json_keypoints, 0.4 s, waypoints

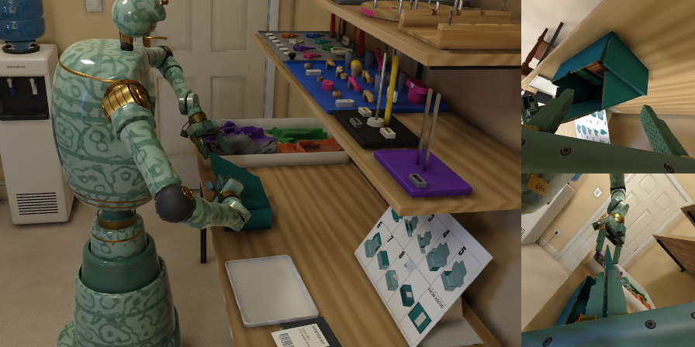R 333 -108 920, -6 100 6, 54 -2 84, 2. L 352 147 901, 40 -61 -68, 81 58 -5, 89. Base. Camera 117 -1636 1689, 20 88 -43, 98 -20 4
{"right": {"points": [340.2, -227.5, 913.5, 327.5, -107.7, 911.3, 339.1, -108.1, 929.7]}, "left": {"points": [304.0, 220.4, 983.2, 396.1, 178.7, 898.6, 307.6, 115.4, 903.6]}, "base": [0.0, 0.0, 0.000]}

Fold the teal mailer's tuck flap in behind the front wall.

{"right": {"points": [340.4, -227.6, 913.6, 328.1, -107.8, 911.7, 338.8, -108.1, 928.5]}, "left": {"points": [348.7, 211.6, 1016.3, 417.6, 154.7, 913.4, 295.2, 118.6, 932.3]}, "base": [0.1, 0.1, 0.000]}
